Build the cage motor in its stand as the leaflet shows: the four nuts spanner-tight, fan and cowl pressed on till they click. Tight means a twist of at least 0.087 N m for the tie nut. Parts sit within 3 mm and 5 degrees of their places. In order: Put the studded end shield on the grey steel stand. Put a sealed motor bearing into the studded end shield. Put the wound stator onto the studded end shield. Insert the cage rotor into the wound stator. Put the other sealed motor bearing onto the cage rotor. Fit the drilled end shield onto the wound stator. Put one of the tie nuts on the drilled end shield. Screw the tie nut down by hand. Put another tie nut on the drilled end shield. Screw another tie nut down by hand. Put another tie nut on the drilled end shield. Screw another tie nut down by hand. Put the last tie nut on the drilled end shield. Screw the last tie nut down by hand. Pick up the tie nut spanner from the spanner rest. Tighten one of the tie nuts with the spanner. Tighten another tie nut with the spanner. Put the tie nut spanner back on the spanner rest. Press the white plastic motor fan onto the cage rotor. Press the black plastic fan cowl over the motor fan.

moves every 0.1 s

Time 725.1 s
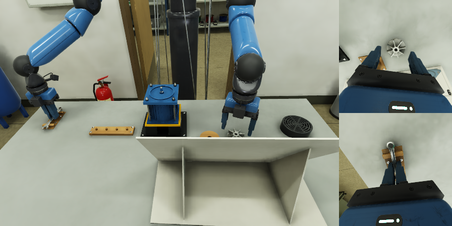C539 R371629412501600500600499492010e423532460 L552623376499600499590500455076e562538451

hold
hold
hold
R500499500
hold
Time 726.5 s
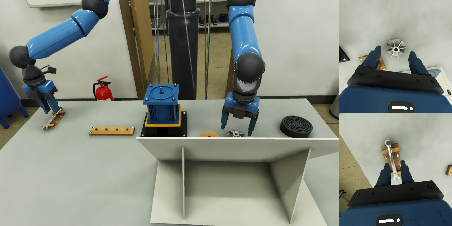C539 R374620412501600500600499494028e429536464 L552623376499600499590500455076e562538451

R531488494500493500500
R534491493500493500500
R534492493500493500500
R534491493500493500500
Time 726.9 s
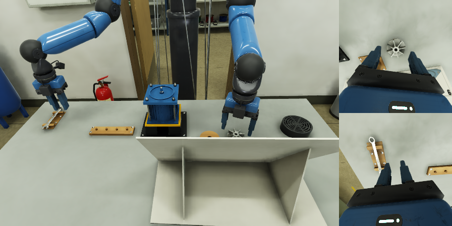C539 R389615409500600500600500505028e439541469 L552623376499600499590500455076e562538451

R533491493500493499500
R532491494500493499500
R532491495500493500500
R533490494500493500500
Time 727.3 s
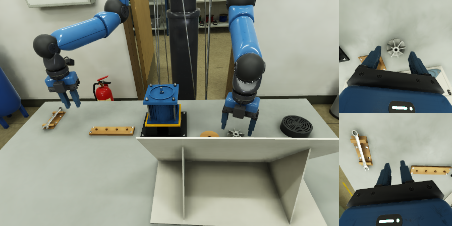C539 R401611406500600500599500515028e446543473 L552623376499600499590500455076e562538451

R535489493500493499500
R536490493500493499500
R535491494500493500500
R534491494500493500500
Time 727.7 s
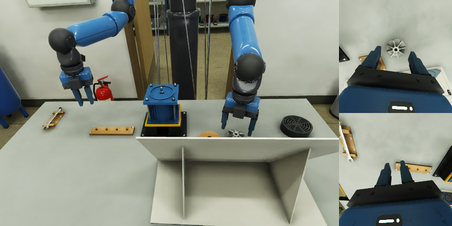C539 R417606403500600500597500525028e452545476 L552623376499600499590500455076e562538451

R533491494500493499500
R532491495500493499500
R530491495500493499500
R526493496500494499500
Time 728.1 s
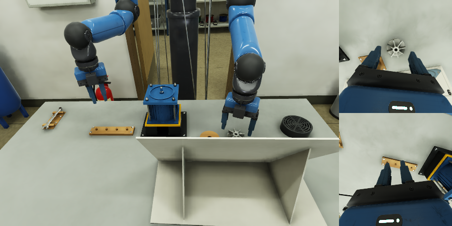C539 R433602401500600500593500537028e455545477 L552623376499600499590500455076e562538451

R520496497500496500500
R514497498500497500500
R509498499
R504499500
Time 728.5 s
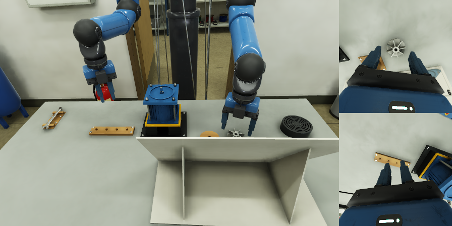C539 R440600400500600500591500541028e456545478 L552623376499600499590500455076e562538451

hold
hold
L500501500
L500503500500499500500
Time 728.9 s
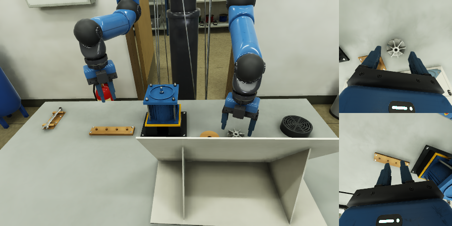C539 R440600400500600500591499541028e456545478 L552623376499600499590500455076e562538451

L499505500
L499507501500500500497
L500509500500499500500
L501510500500499500496
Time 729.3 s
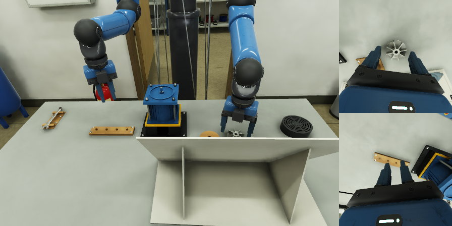C539 R440600400501600500591499541028e456545478 L552627376499600499590500457076e562537449

L501509499
L500508499500499500500
L500506500
L501503501
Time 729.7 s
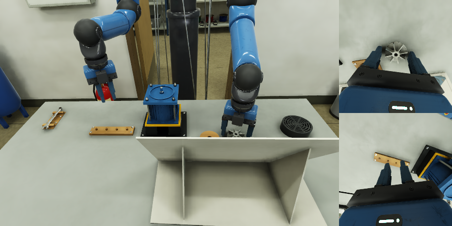C539 R440600400500600500591499541028e456545478 L552631376499600500591500458072e561536446

L501501500
hold
hold
L500499500500500500494
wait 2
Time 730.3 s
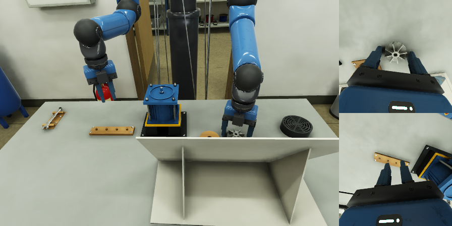C539 R440600400501600500591499541028e456545478 L552631375499600499591500458072e562536446

hold
L500499500500500500494
hold
L500500500500500500494
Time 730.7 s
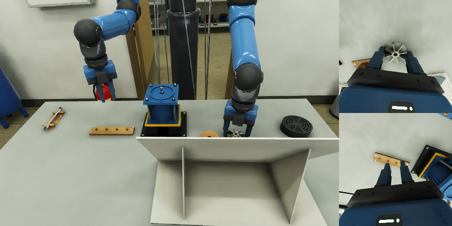C539 R440600400501600500591499541028e456545478 L552630375499600499591500458060e562536446

hold
L500500500500500500494
hold
L500500500500500500494
hold
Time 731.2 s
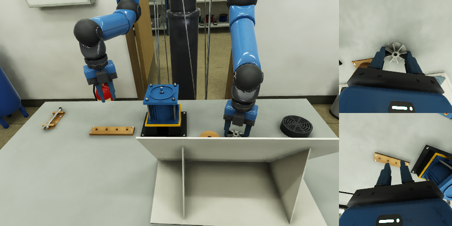C539 R440600400501600500591499541028e456545478 L552630375499600499591500458054e562536446

hold
L500497500
L500493501
L500488501
L500483501
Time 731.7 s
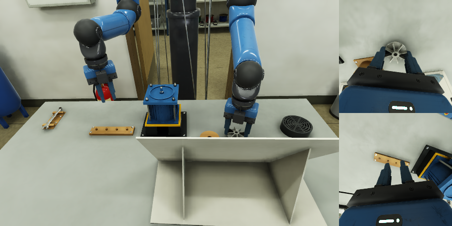C539 R440600400501600500591499541028e456545478 L552627375499600499591500458054e562537448

L497476501
L493471502
L489471505
L486472508
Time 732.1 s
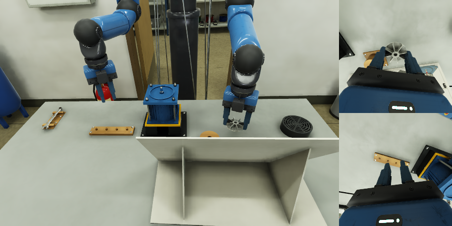C539 R440600400501600500591499541028e456545478 L549616376499600499591500458054e562539454

L485473509
L485472508
L485472507
L485472507
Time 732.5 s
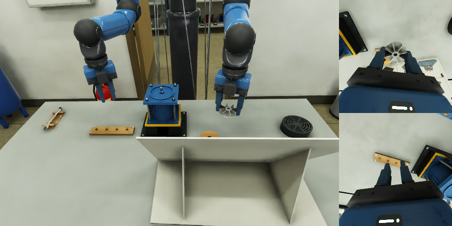C539 R440600400501600500591499541028e456545478 L543603380500600499591500458054e560541458

L485472508
L485473508
L485473508
L484473508
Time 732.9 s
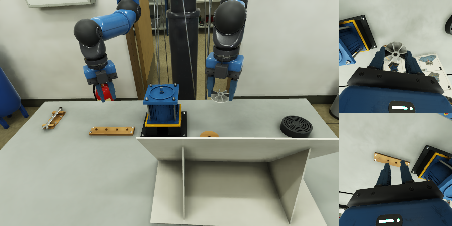C539 R440600400501600500591499541028e456545478 L536591383500600499591500458054e558541460

L480479507
L475486506
L471492507
L469497508
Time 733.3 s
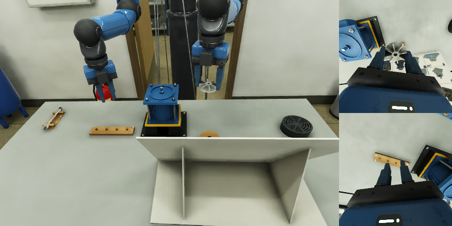C539 R440600400500600500591499541028e456545478 L525584386500600499591500458054e555541459

L467499508
L467499509
L467499510
L466499509
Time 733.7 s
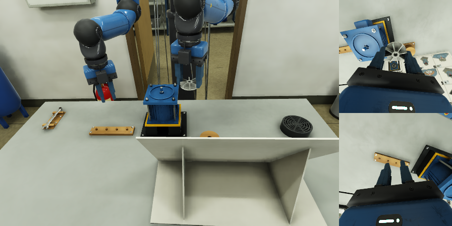C539 R440600400500600500591499541028e456545478 L510584390500600499591500458054e550540458

L466500508
L466501507
L468501506
L471501506
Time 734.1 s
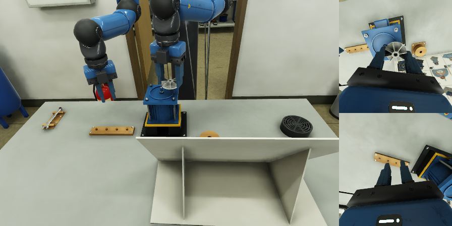C539 R440600400500600500591499541028e456545478 L495584393500600499591500458054e543537457

L479504506
L487505504
L494505502
L499504501
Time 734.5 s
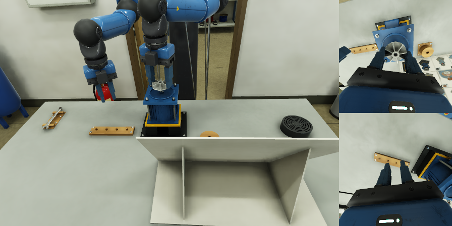C539 R440600400501600500591499541028e456545478 L489586395500600499591500458054e540536456

hold
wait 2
L500500501
hold
L500500501
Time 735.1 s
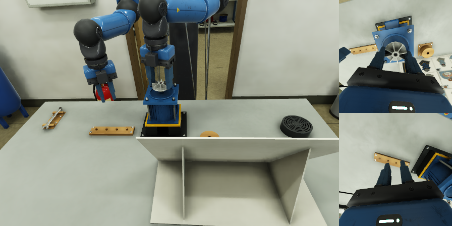C539 R440600400501600500591499541028e456545478 L489587395499600499591500458054e540536456

L501500501
L501500501
L500501501
hold
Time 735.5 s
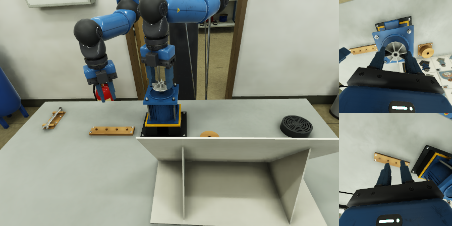C539 R440600400501600500591499541028e456545478 L489587395499600499591500458054e540536457

L500500501
hold
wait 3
L500500499
L501500499
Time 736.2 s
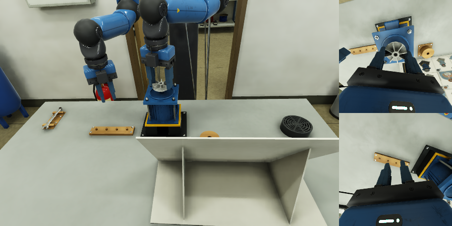C539 R440600400501600500591499541028e456545478 L489587395499600499591500458054e540536457

hold
L500500500
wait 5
L500501501
hold
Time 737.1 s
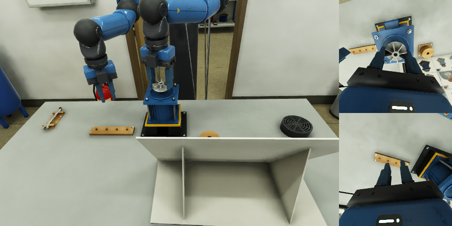C539 R440600400501600500591499541028e456545478 L489588395499600499591500458054e540536457

L500501501
L500502501
L500503501
L501503501
hold
L501503500
hold
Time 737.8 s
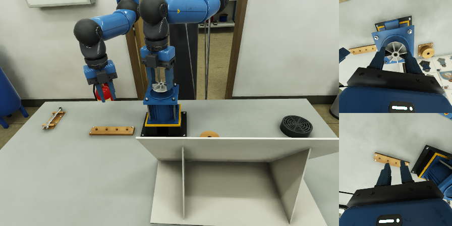C539 R440600400501600500591499541028e456545478 L489588395499600499591500458054e540536457

L501503500
hold
hold
hold
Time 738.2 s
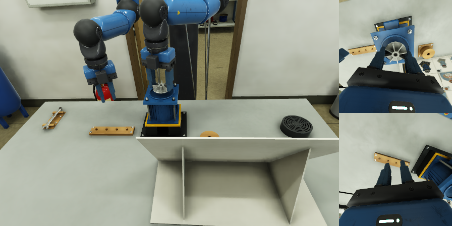C539 R440600400501600500591499541028e456545478 L489589395499600500591500458054e540536457

hold
L500500500
hold
L500501500
hold
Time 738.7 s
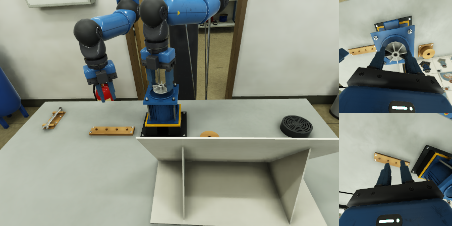C539 R440600400501600500591499541028e456545478 L489589395499600499591500458054e540536457

L500501501
L501502501
L501502501
L501502500
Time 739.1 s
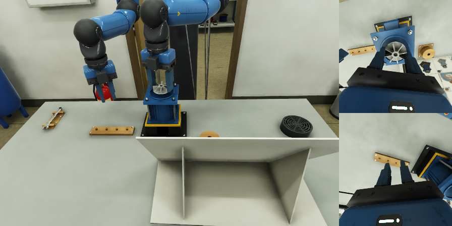C539 R440600400501600500591499541028e456545478 L489590395499600499591500458054e540536457

L500502500
L500502500
L500502500
L500502500
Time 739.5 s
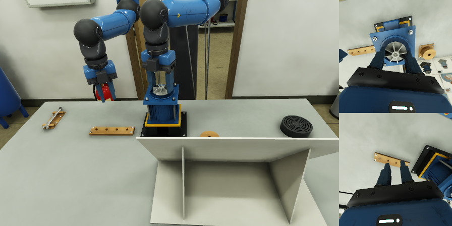C539 R440600400501600500591499541028e456545478 L489591395499600499591500458054e540536457

L500502500
hold
L501502500
L501502500
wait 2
L501502501
L501503501
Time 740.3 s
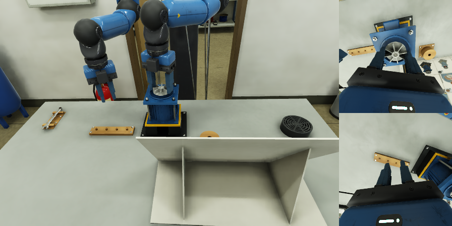C539 R440600400501600500591499541028e456545478 L489591395499600499591500458054e540536457

hold
L501504501
L501505501
L501506501
hold
L502506500
hold
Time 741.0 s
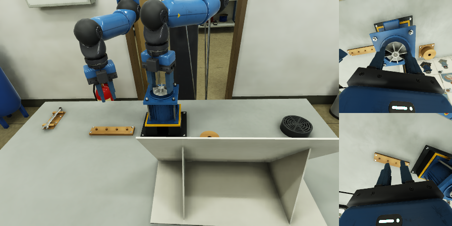C539 R440600400500600500591499541028e456545478 L489591395499600499591501458054e540536457

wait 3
L502507500
L502508500
L502509501
L502510501
